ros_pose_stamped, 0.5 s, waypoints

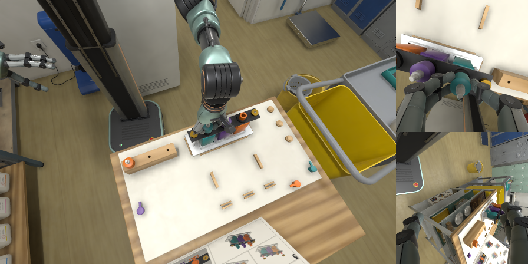R 188 -76 196, -3 76 -65, 1 65 76, 126, tips 0 -75 146, 12 74 147, -12 74 147. L 438 422 162, -1 0 -100, 42 -91 0, 24, tips 0 20 145, 12 -20 146, -12 -22 146. Base. Camera 660 321 692, -37 11 -92, 18 98 5
right_pose: {position: {x: 0.1880, y: -0.0761, z: 0.1957}, orientation: {x: 0.003, y: -0.909, z: -0.416, w: 0.017}}
right_gripper: {position: 0.1261}
right_thumb: {thumb_x: 0.0000, thumb_y: -0.0749, thumb_z: 0.1456}
right_index: {index_x: 0.0115, index_y: 0.0737, index_z: 0.1467}
right_middle: {middle_x: -0.0115, middle_y: 0.0737, middle_z: 0.1467}
left_pose: {position: {x: 0.4380, y: 0.4219, z: 0.1621}, orientation: {x: 0.977, y: 0.214, z: -0.003, w: 0.001}}
left_gripper: {position: 0.0243}
left_thumb: {thumb_x: 0.0000, thumb_y: 0.0204, thumb_z: 0.1450}
left_index: {index_x: 0.0115, index_y: -0.0196, index_z: 0.1460}
left_middle: {middle_x: -0.0115, middle_y: -0.0223, middle_z: 0.1455}
base: {forward: 0.0000, left: 0.0000, turn_left: 0.000}

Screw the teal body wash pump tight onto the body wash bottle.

right_pose: {position: {x: 0.1883, y: -0.0758, z: 0.1957}, orientation: {x: 0.003, y: -0.909, z: -0.416, w: 0.017}}
right_index: {index_x: 0.0115, index_y: 0.0736, index_z: 0.1468}
right_middle: {middle_x: -0.0115, middle_y: 0.0736, middle_z: 0.1468}
left_pose: {position: {x: 0.4335, y: 0.4197, z: 0.1607}, orientation: {x: 0.944, y: -0.330, z: -0.003, w: -0.001}}
left_gripper: {position: 0.0092}
left_thumb: {thumb_x: 0.0000, thumb_y: 0.0058, thumb_z: 0.1395}
left_index: {index_x: 0.0115, index_y: -0.0096, index_z: 0.1427}
left_middle: {middle_x: -0.0115, middle_y: -0.0088, middle_z: 0.1414}
base: {forward: 0.0000, left: -0.0001, turn_left: 0.000}
